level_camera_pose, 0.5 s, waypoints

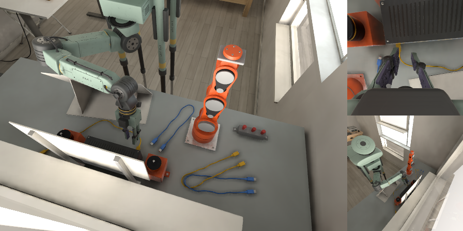R -159 742 336, -3 96 -29, -93 8 36, 30. Base. Camera 860, 2 86 51, 100 -3 0
R460685334497596471407508536030 B500500500

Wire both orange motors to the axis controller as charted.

R420659341487591460438524575030
